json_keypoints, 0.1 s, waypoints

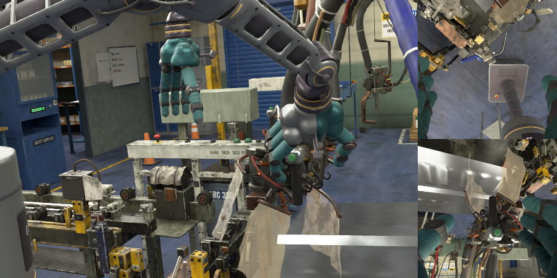R 897 -119 451, 28 58 -76, -90 43 -1, 126, tips 0 -78 232, 37 77 235, 0 76 235, -37 77 235. L 696 288 575, 0 0 -100, 0 -100 0, 202, tips 0 120 232, 37 -117 234, 0 -117 234, -37 -117 234. Camera 220 -1235 769, 33 93 -18, 93 -35 -9
{"right": {"points": [863.6, -188.5, 542.3, 963.4, -149.9, 451.2, 830.8, -87.5, 450.2], "thumb": [0.0, -78.4, 232.1], "index": [36.8, 76.5, 235.1], "middle": [0.0, 76.4, 235.2], "ring": [-36.8, 77.0, 234.9]}, "left": {"points": [696.3, 287.9, 694.6, 695.9, 177.1, 574.6, 696.0, 398.8, 574.6], "thumb": [0.0, 119.6, 231.8], "index": [36.8, -116.9, 234.5], "middle": [0.0, -116.9, 234.5], "ring": [-36.8, -116.9, 234.5]}}

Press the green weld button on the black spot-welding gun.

{"right": {"points": [863.5, -201.9, 549.9, 987.3, -174.1, 457.9, 804.4, -89.3, 458.2], "thumb": [0.0, -108.4, 231.3], "index": [36.9, 105.8, 234.2], "middle": [0.0, 105.5, 234.4], "ring": [-36.9, 106.4, 234.1]}, "left": {"points": [695.1, 287.7, 695.0, 695.0, 176.9, 575.0, 695.0, 398.6, 575.1]}}
